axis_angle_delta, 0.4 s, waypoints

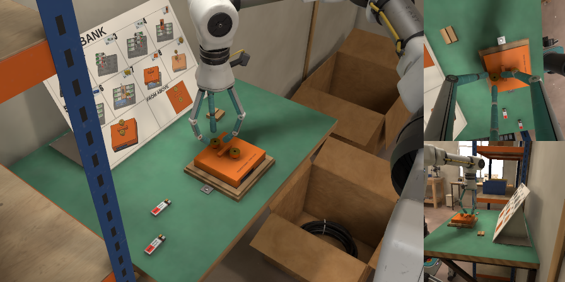R 495 -215 930, 0 0 -100, -66 75 0, 34, tips 0 -23 200, 21 13 200, -19 12 199. Camera 94 429 1582, 40 -63 -66, -85 -53 -1

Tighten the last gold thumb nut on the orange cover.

position: 0.0 0.1 0.3; gripper: 3.9; thumb: 0.0 -0.5 0.0; index: 0.3 0.1 0.0; middle: -0.5 0.2 0.0
